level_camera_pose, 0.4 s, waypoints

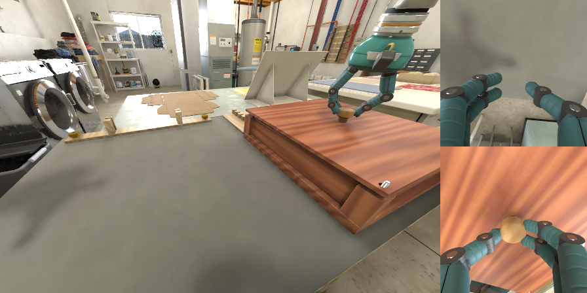R 317 113 361, 2 99 16, -85 -7 52, 24, tips 0 -23 145, 12 20 146, -12 17 146. L -313 138 108, 0 100 0, 43 0 -90, 31, tips 0 25 146, 12 -23 146, -12 -24 147. Base. Head -30 32. Camera 249, 0 53 85, 100 0 0
R579528340502599516415493552024t500500500i500500500m500500500 L422535277500600500543500410031t500500500i500500500m500500500 B500500500 E500500

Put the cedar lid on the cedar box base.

R579529340502599515415493552010t500522491i500478490m500486495 L422534277500600500543500410031 E501500
